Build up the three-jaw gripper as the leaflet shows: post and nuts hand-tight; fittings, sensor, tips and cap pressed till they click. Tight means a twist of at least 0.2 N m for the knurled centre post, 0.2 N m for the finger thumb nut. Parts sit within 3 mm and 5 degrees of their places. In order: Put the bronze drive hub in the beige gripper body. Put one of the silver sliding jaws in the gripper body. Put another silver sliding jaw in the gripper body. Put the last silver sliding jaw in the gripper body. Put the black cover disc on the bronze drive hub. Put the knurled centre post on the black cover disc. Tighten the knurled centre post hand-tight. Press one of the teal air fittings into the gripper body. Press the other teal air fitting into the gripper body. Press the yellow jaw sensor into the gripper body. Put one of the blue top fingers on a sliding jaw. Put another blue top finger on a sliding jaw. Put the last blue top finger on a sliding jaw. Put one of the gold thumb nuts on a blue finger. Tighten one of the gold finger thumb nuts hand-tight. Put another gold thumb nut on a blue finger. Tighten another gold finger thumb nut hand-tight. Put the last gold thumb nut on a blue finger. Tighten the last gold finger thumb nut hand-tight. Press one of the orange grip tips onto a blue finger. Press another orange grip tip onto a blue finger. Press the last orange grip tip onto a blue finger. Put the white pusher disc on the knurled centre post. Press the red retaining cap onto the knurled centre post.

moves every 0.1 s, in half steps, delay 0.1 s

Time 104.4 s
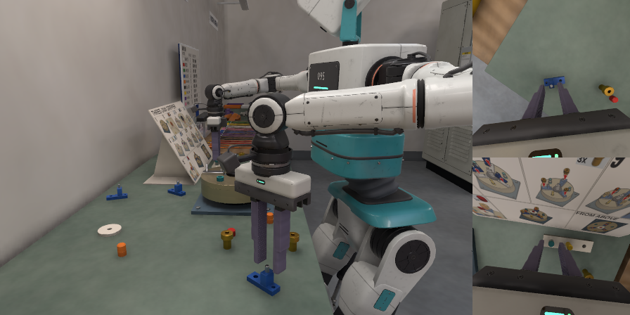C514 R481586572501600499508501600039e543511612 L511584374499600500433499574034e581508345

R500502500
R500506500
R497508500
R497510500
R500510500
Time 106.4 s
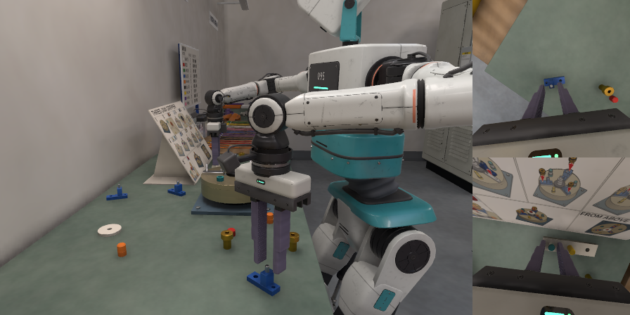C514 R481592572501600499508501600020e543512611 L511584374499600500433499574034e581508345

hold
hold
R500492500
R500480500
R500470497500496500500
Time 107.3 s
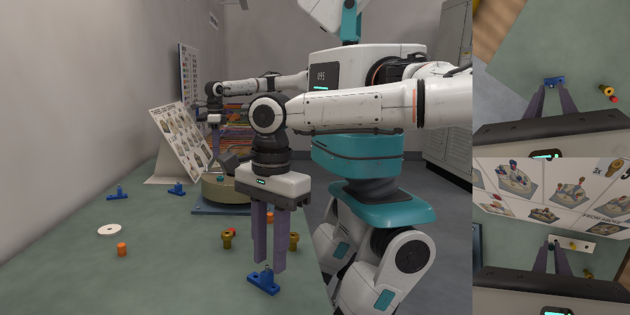C514 R481582567500600499500501600016e542511611 L511584374499600500433499574034e581508345

R512438396500478497500
R511440389500476497500
R511448383500476500500e429484447
R512454380500478500500
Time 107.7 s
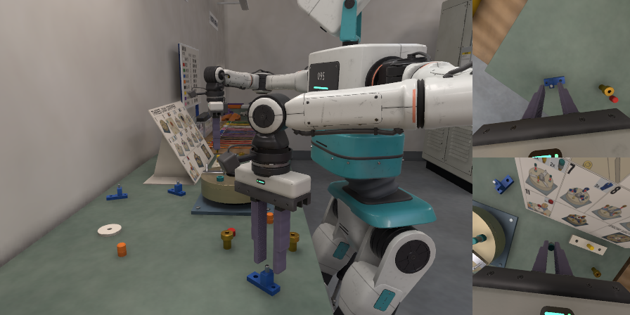C514 R483568544501600499483501599016e530509604 L511584374499600500433499574034e581508345

R509460377499478498500
R509466374499478498500
R509474374498478501500
R511480373498476501500
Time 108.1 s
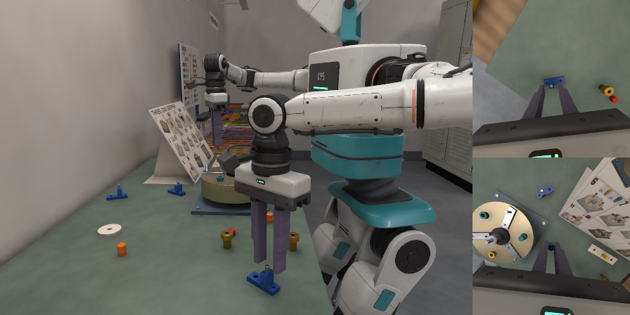C514 R485560517502600500467501594016e513506587 L511584374499600500433499574034e581508345

R512488372497476500500
R512498372497476500500
R509504374498476501500
R509512383498476501500
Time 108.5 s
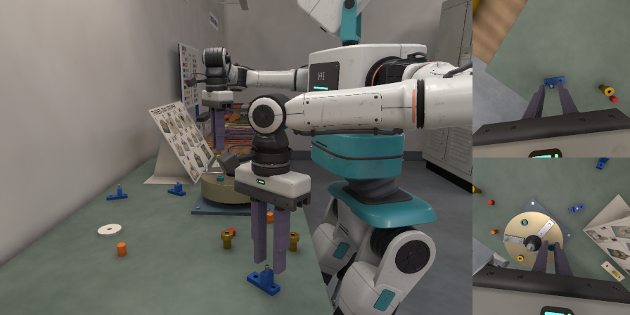C514 R487558490502600500450501587016e502504564 L511584374499600500433499574034e581508345

R509520393498476501500
R507528421498478501500
R503528453498484501500
R499524477497492500500
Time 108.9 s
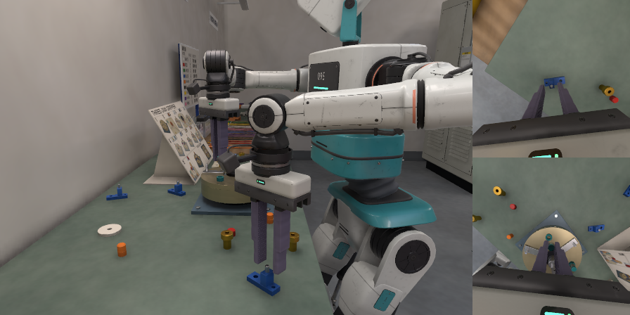C514 R489563470502600501436501577016e498505542 L511584374499600500433499574034e581508345

R499520493497496500500
R500516500
R498510501
hold
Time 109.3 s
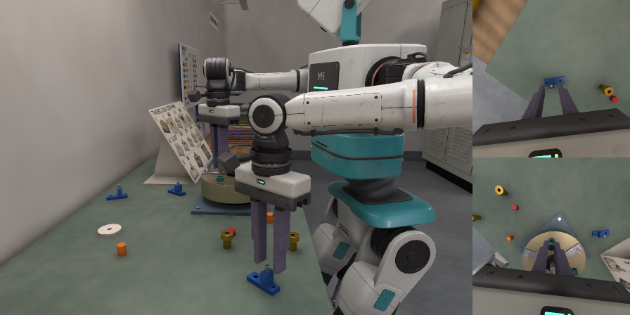C514 R489567468502600499434502575016e498507541 L511584374499600500433499574034e581508345

hold
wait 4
R500502500
R498504501
R498506501
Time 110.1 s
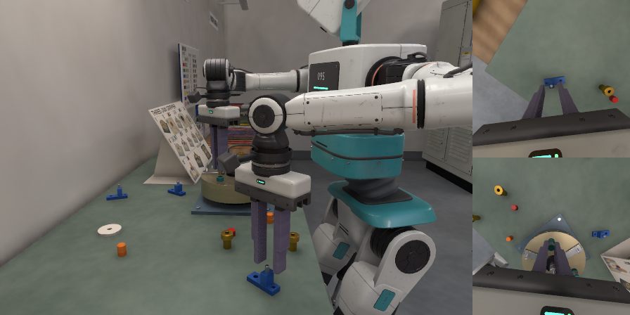C514 R489567468502600499434502575016e498507541 L511584374499600500433499574034e581508345

R500508500
R501510502
R501510502
R500512500
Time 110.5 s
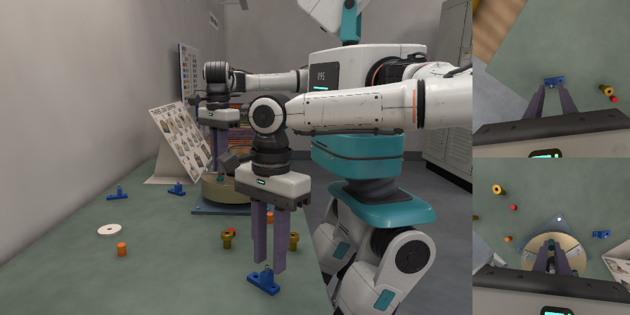C514 R488569468502600499434502575016e498508541 L511584374499600500433499574034e581508345

R501516502
R501514502
R501512502
R501514502
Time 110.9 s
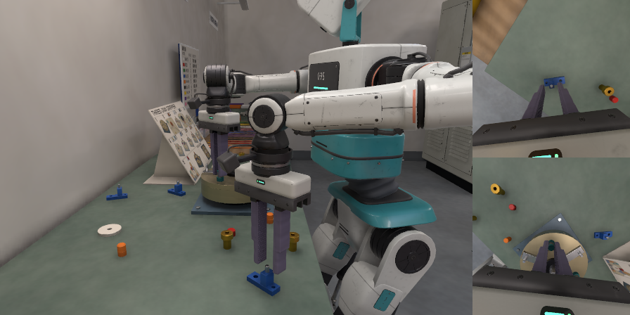C514 R488571468501600499434502575016e498509541 L511584374499600500433499574034e581508345

R501518502
R500500500500500500500
R501500502
hold
hold
